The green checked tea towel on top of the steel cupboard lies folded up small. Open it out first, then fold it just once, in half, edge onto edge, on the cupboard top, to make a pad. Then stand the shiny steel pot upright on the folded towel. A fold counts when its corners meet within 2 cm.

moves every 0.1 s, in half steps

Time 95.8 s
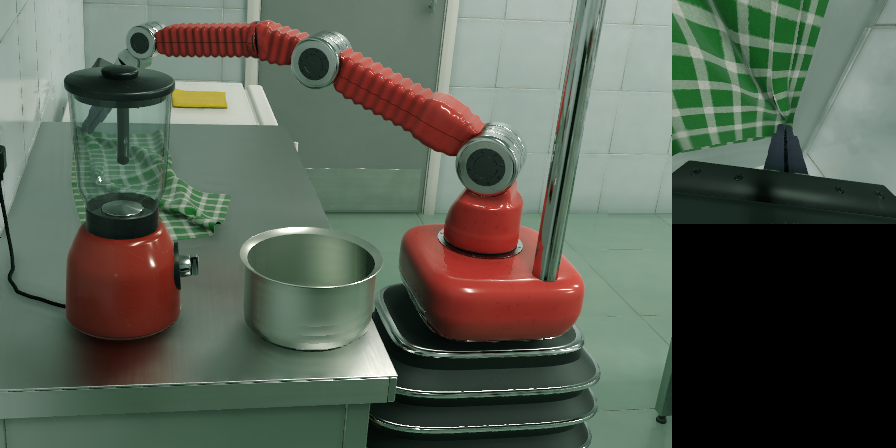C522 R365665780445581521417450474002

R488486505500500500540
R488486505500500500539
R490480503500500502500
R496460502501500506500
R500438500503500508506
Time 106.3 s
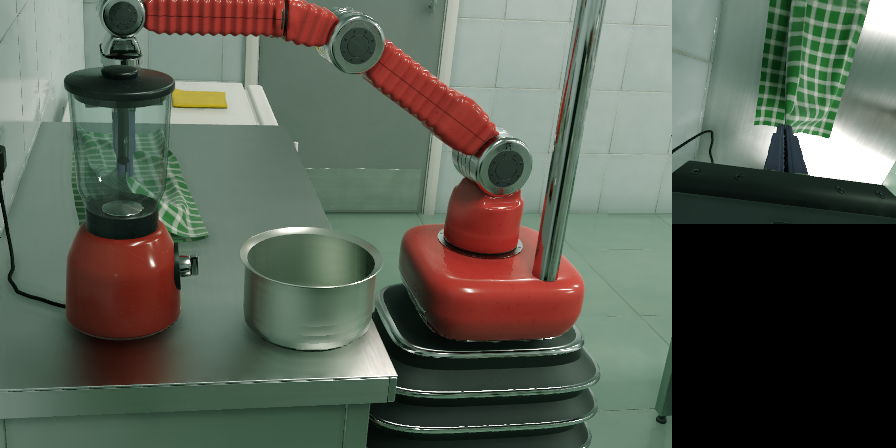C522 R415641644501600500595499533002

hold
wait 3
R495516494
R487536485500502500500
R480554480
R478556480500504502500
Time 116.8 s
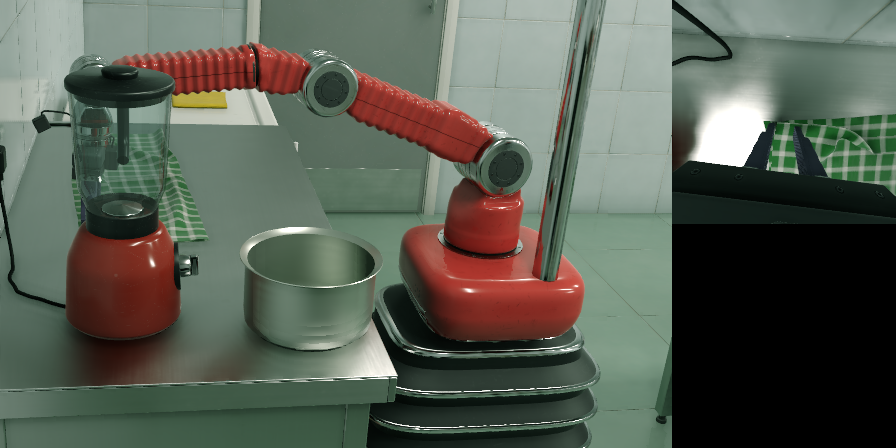C522 R400669638495600499492501600034

R501498506500498500490
R501500508500500500490
R499500508
R501500508500500500490
R499498510500500500490
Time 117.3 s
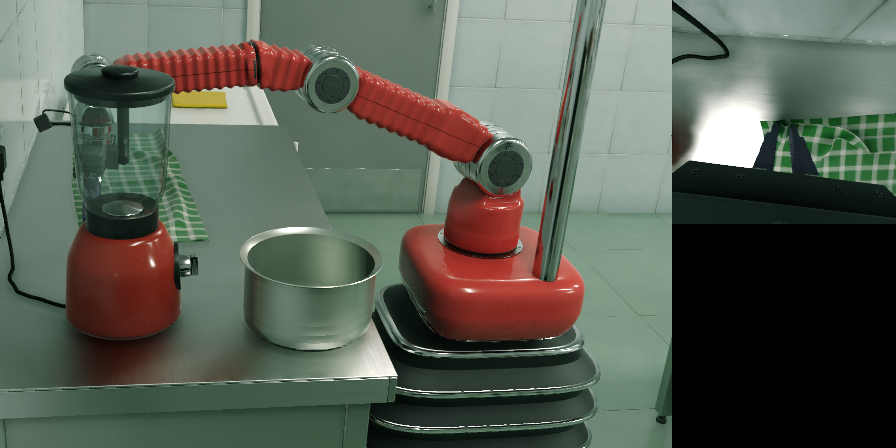C522 R400669640495600499491500600020

R499498510500500500491
R499498512500500500493
R499500510
R499498506500500500495
R502498502
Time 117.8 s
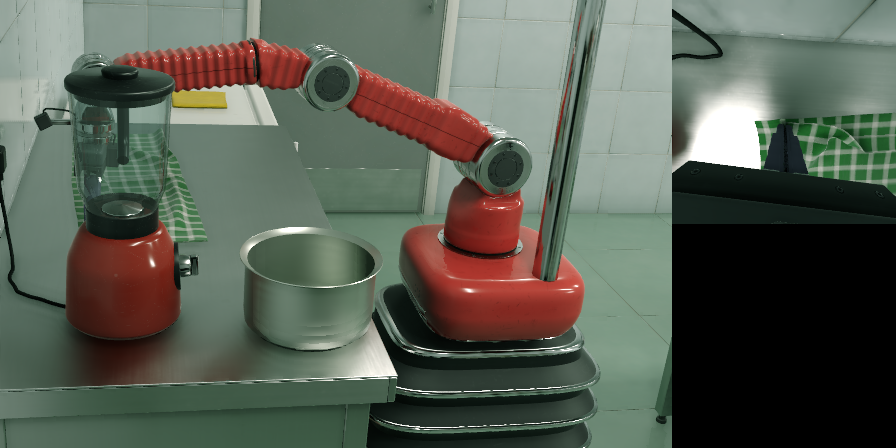C522 R400669642495600499491500600002

hold
hold
R500500500
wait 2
R502484498
R504468494
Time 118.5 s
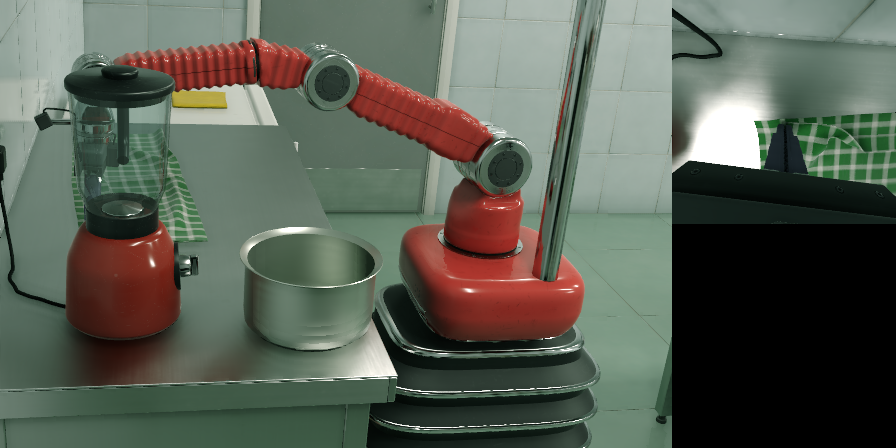C522 R400669642495600499491500600002

R507458493
R506462495
R504476496
R502490498
hold
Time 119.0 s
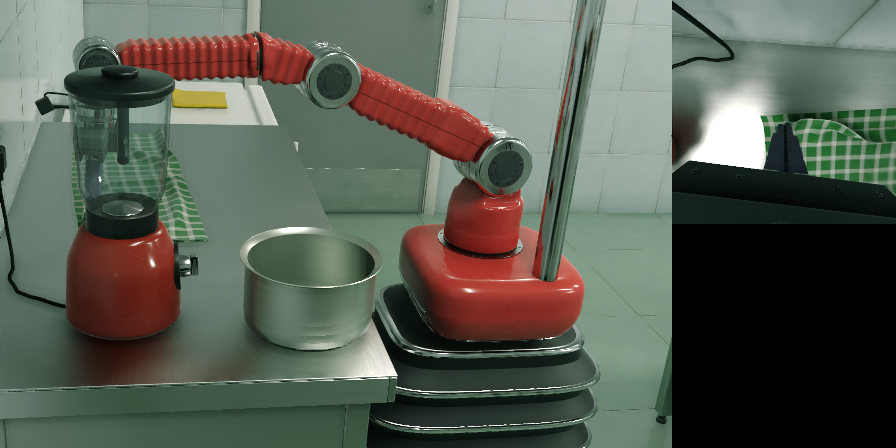C522 R401662641495600499491500600002

hold
hold
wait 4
R508476497498498502500
R515456491498494504500
R519438486498492504500
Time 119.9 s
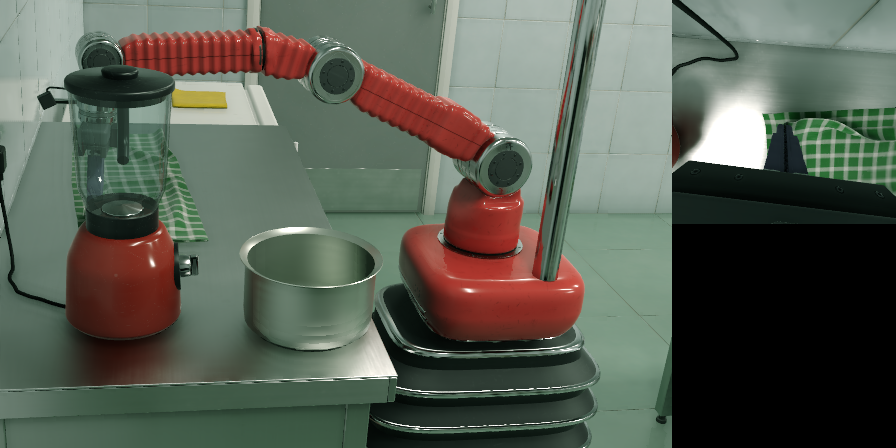C522 R402658640494600498489501599002

R521440486500490502500
R521440486498492502500
R519448488498492502500
R511468493
R504486496
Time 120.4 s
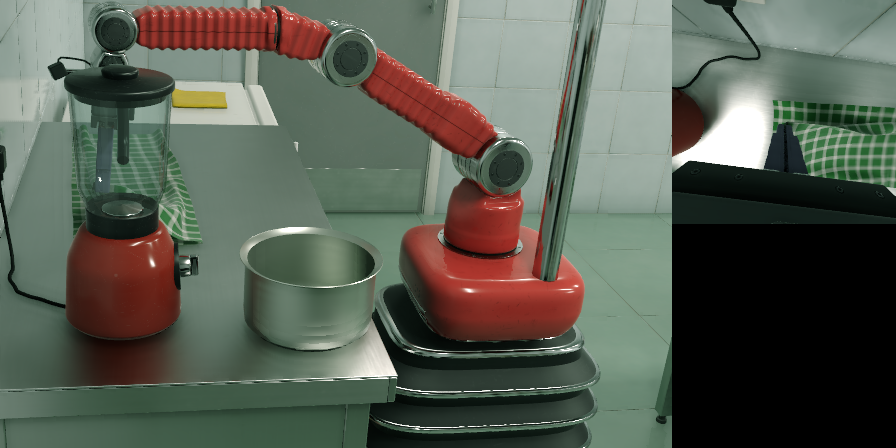C522 R406646637492600497483502598002

R502496500500500500500
hold
hold
hold
hold
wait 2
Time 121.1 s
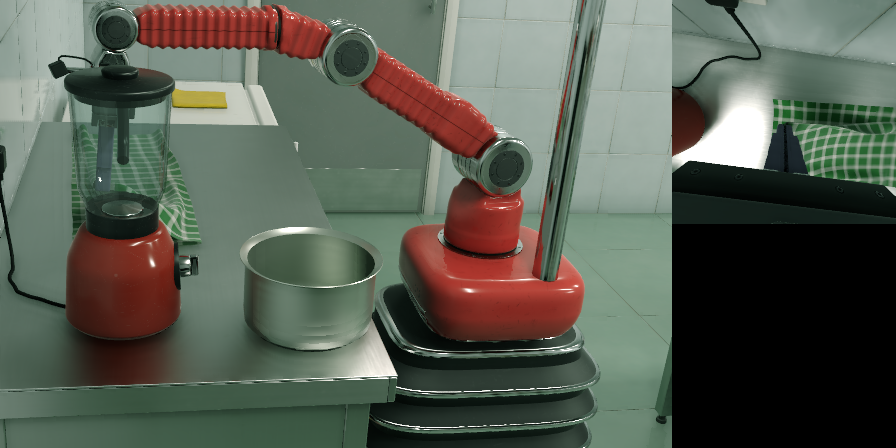C522 R406646637492600497483502598002

R490520495500498502500
R479544488500496504500
R473560486499494506500
R473556486497494506500
R477552490497496506500
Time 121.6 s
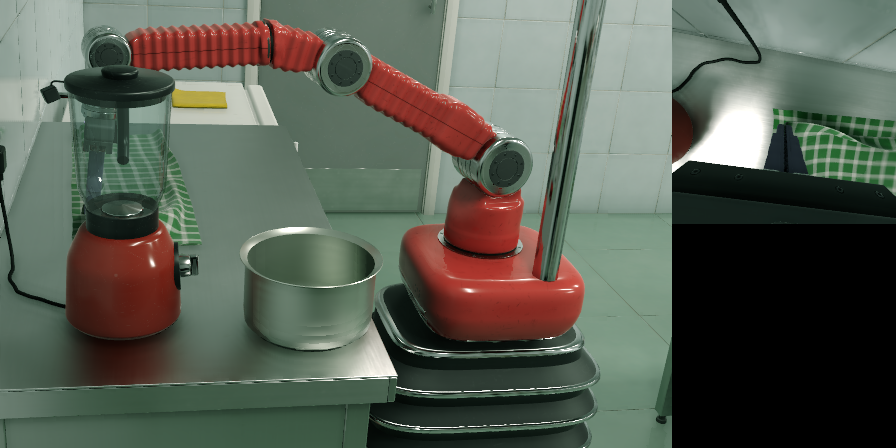C522 R401658634489599496479502598002

R481546490
R487540493500498502500
R489536493
R494524497500498502500
R498508498
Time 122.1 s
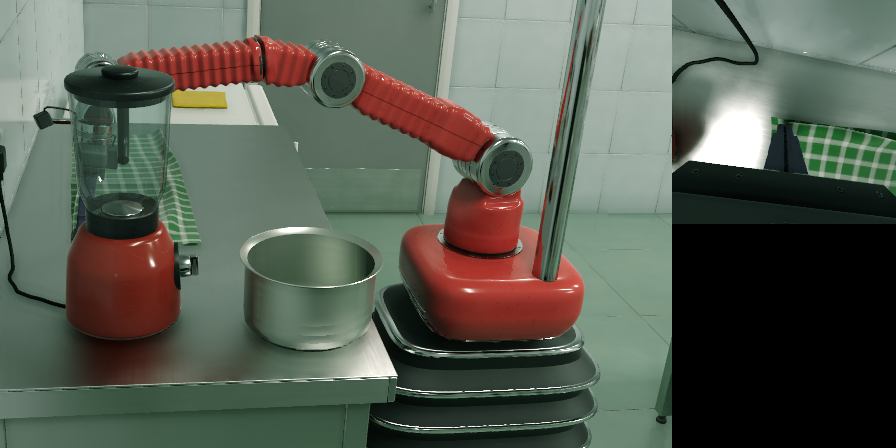C522 R398667633488599496478502598002

hold
hold
hold
hold
hold
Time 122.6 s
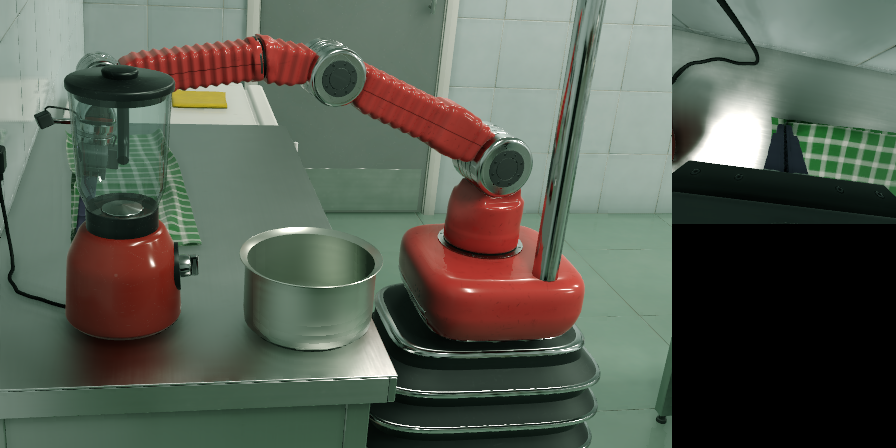C522 R398667633487599496478502597002

hold
hold
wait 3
R502496498500500500522
R502496496500500500540
R503496492500500500540
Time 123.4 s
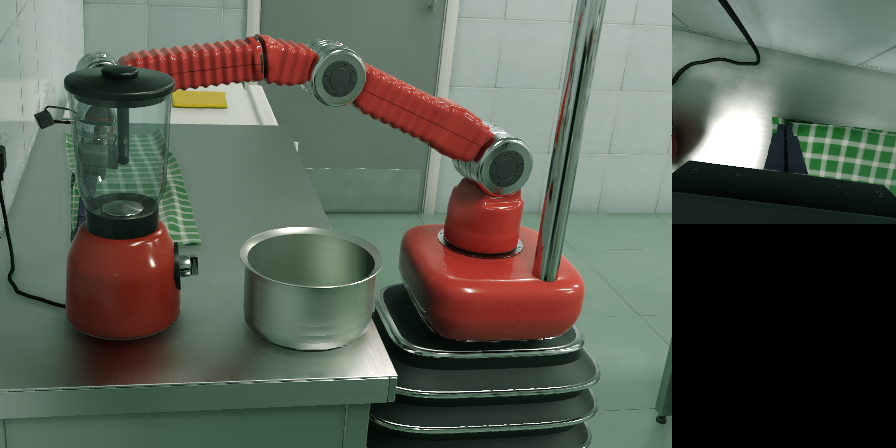C522 R398667632487599496478501598002

R501498492500500500540
R503496492500500500540
R503490494
R502466496
R500442504498498502504
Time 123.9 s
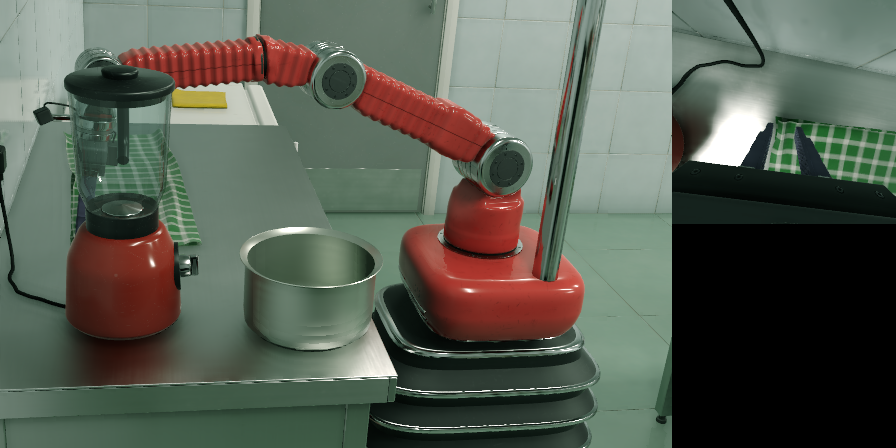C522 R399665631487599496478501598040

R496428526497498506500
R491432553497500510500
R485458583497500514500
R479482603497500516500
R476498614496500518500
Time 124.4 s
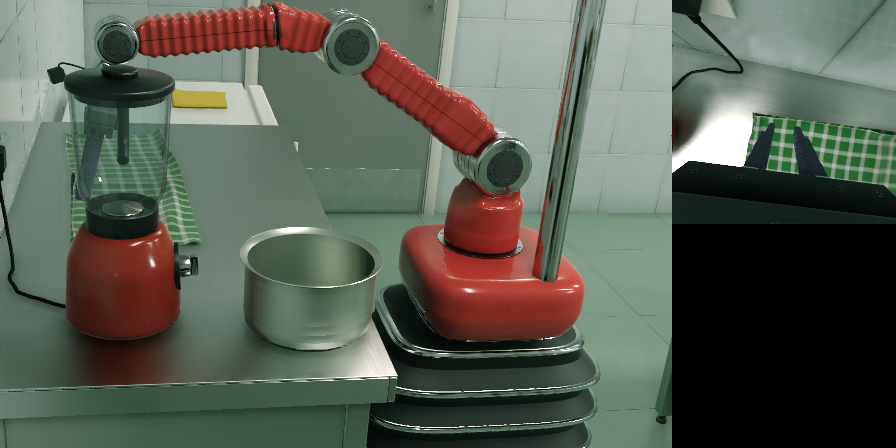C522 R395653648477597493477502597035

R476500616496500518500
R478500619496498518500
R478502617496498518500
R478500617496500518500
R478500615496500518500
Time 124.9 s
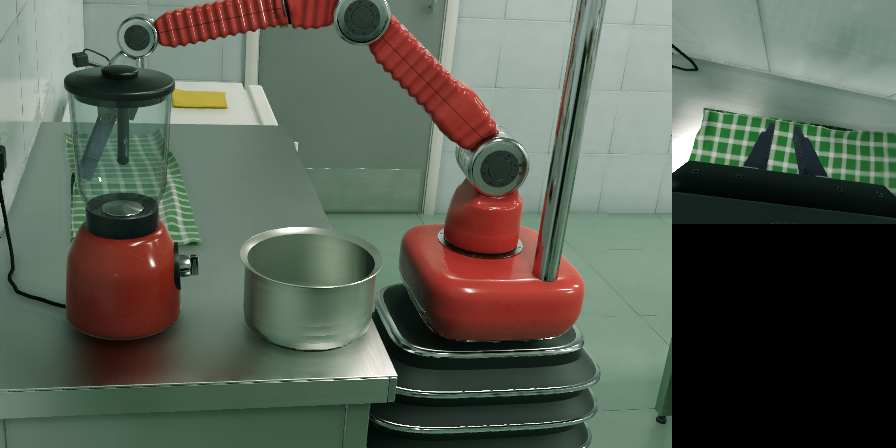C522 R389654675464593489476502597035

R478500617496500518500
R478502617496500518500
R476500616496500518500
R476500614496500518500
R478500617496500518500
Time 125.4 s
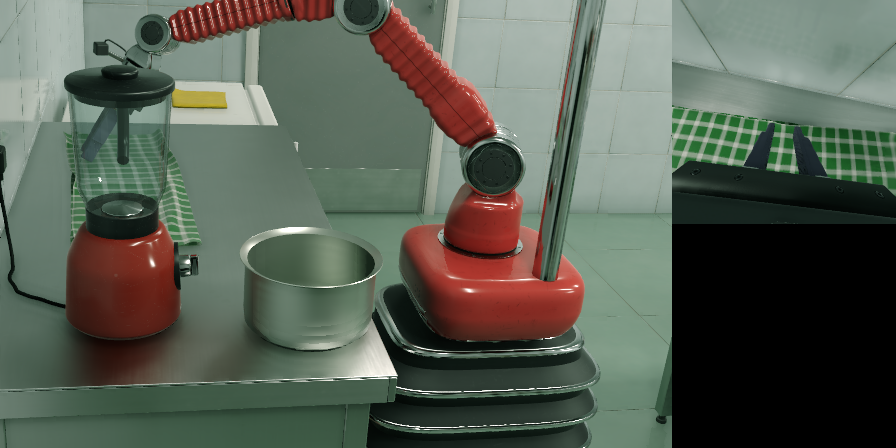C522 R383654703451586486475502597035

R478500617496500518500
R478500617496498518500
R476500614496498518500
R478500617496500520500
R478500615496500520500
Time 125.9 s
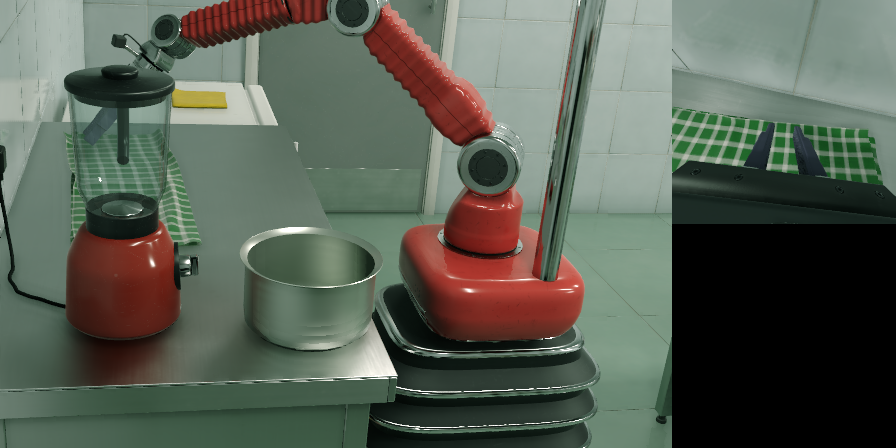C522 R377655736437576482474501596035

R478500617496500518500
R476500616496500518500
R478500617496500518500
R478500615496500520500
R476500614494500520500
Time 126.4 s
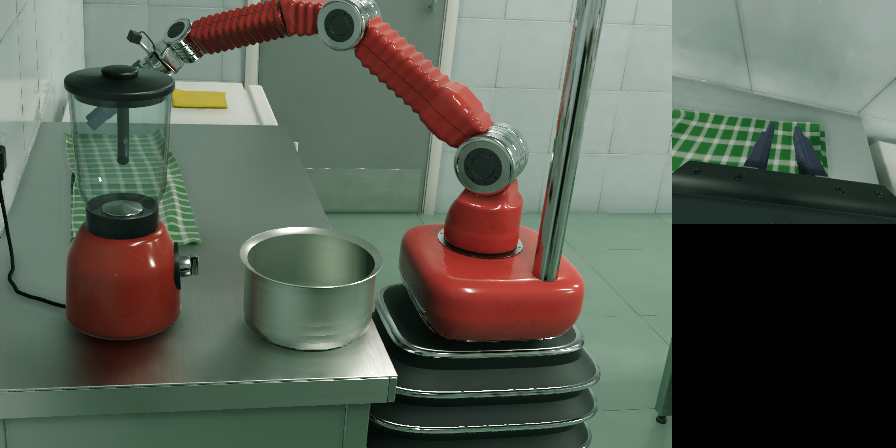C522 R371656764427565479473501596035

R471504606494500520500
R459518579497500514500
R448530546499500508500
R445534513500500504500
R452530496
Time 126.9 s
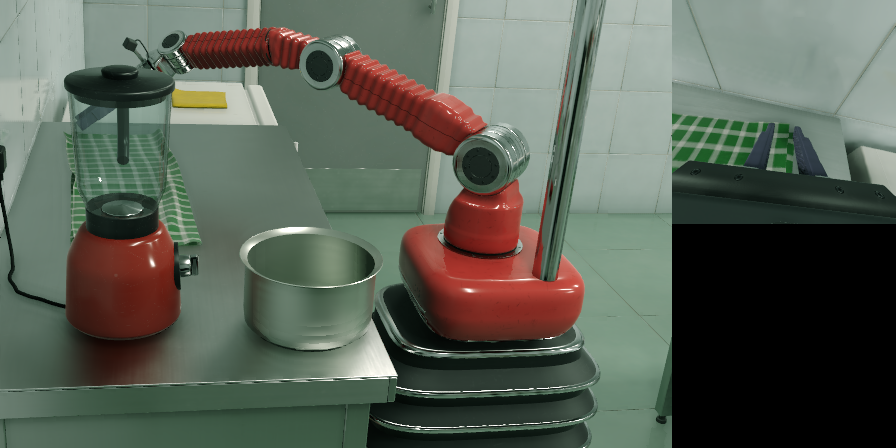C522 R360662778422558477472501596035

R469518491
hold
hold
hold
R520494506503500492500
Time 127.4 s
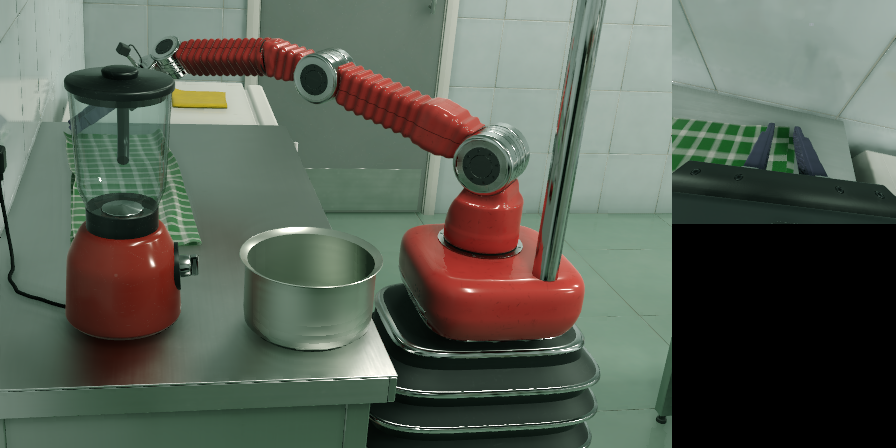C522 R357664778422558477472501596035

R539492509508502483500
R559488515510502473500
R571490518513502467500
R578490523513500463500
R579486521513500461500
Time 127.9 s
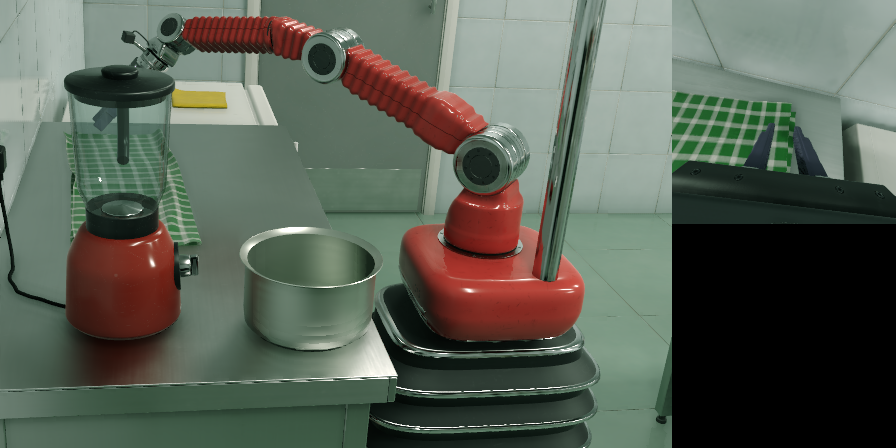C522 R371662781436575484473498596035

R575490518513502461500
R571492516513502463500
R567500516511500469500
R563506517506500474500
R555516515500500480500
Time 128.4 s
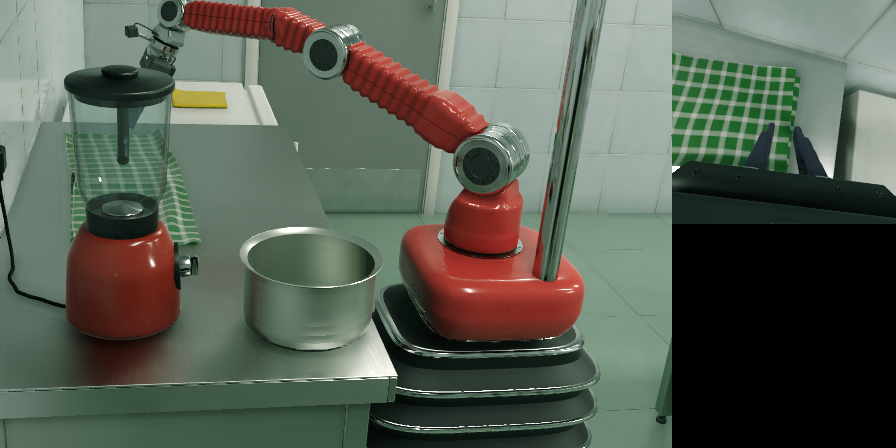C522 R388662786459591492473497596035

R545524512495500484500
R528520506
hold
hold
R502498500
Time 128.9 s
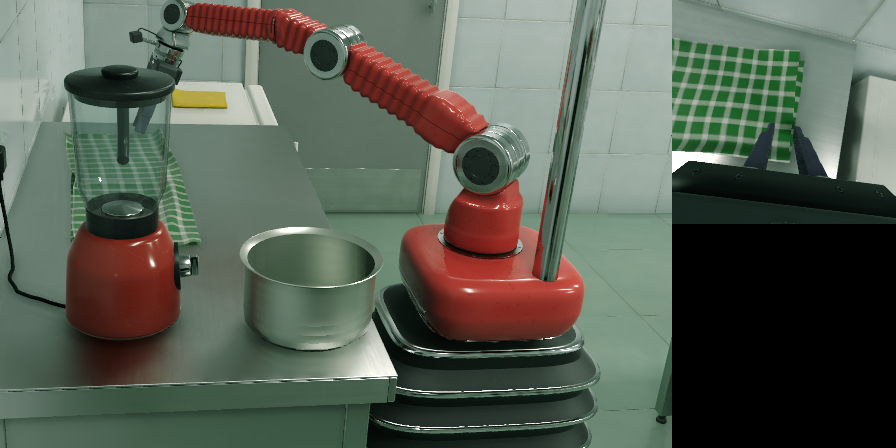C522 R394665787466593490473500596035

hold
hold
hold
R498498500
R498502500502498502500
R498504500
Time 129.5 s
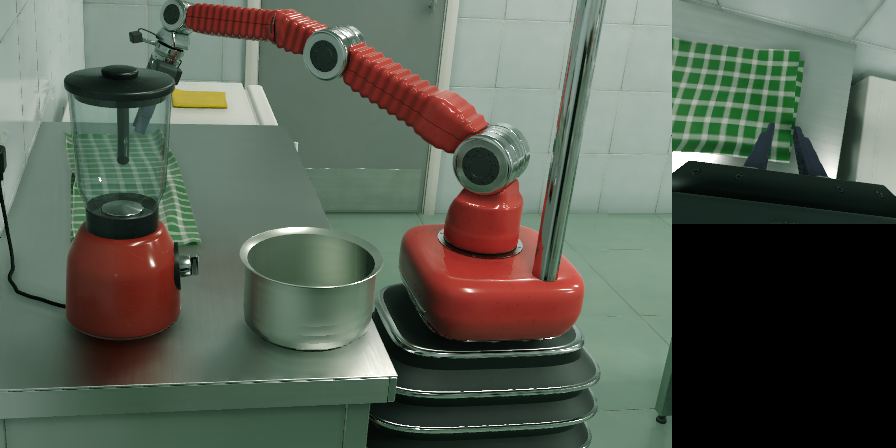C522 R394665788466594490473500596035

R500504500
R498504500
R500504500
R500504500
R502504502
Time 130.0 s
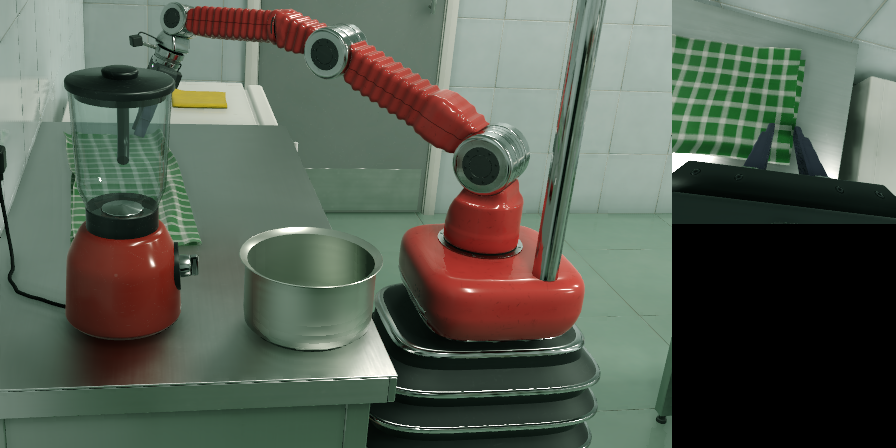C522 R394667787465593491472499596035

R502506500
R502506500
R500504500
R500498500
hold
